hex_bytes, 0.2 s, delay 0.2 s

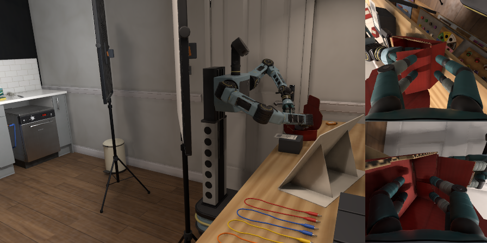R 731 514 1781, 9 38 92, 4 -93 37, 47, tips 18 -49 132, 19 14 131, -19 14 131, -19 -49 132. L 714 477 1847, -6 73 -68, 6 68 73, 35, tips 18 26 131, 19 -25 131, -19 -25 131, -19 25 131. Base. Camera 1392, -1 25 97, 100 4 0

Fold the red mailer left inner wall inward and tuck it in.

8008008007FF8068058D18008008008008008008008008008008008008037D78267868157FBAEE800800800800800800800800800800800800800800800
